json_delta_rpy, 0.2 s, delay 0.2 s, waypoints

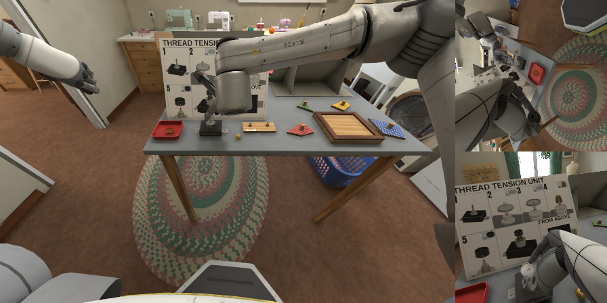R 607 106 883, 28 59 -76, 90 -43 0, 17, tips 15 27 134, 16 72 135, 7 48 68, -11 47 60. L 553 466 982, 64 31 -71, -10 94 32, 12, tips 15 -30 134, 16 -69 135, 7 -49 69, -11 -46 61. Base. Head 5 46. Camera 135 9 1179, 69 5 -72, 8 -100 0

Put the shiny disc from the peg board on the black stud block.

{"right": {"position": {"x": 0.0, "y": 0.0, "z": -4.0}, "grip": 0.01, "thumb": {"thumb_x": 0.9, "thumb_y": 12.5, "thumb_z": -2.8}, "index": {"index_x": 2.2, "index_y": -12.4, "index_z": -3.1}, "middle": {"middle_x": 0.0, "middle_y": -1.0, "middle_z": 1.4}, "ring": {"ring_x": 0.0, "ring_y": -0.6, "ring_z": 0.4}}, "left": {"position": {"x": 0.4, "y": 0.0, "z": -0.4}, "rotation": {"roll": -0.5, "pitch": 0.8, "yaw": 0.0}, "grip": 0.00, "thumb": {"thumb_x": -2.0, "thumb_y": -8.0, "thumb_z": -2.0}, "index": {"index_x": 1.0, "index_y": 8.2, "index_z": -2.1}, "middle": {"middle_x": 0.0, "middle_y": -0.1, "middle_z": 0.3}, "ring": {"ring_x": 0.0, "ring_y": 0.0, "ring_z": 0.1}}, "base": {"forward": -0.1, "left": -0.1, "turn_left": 0.0}, "head": {"pan": -0.7, "tilt": 0.0}}
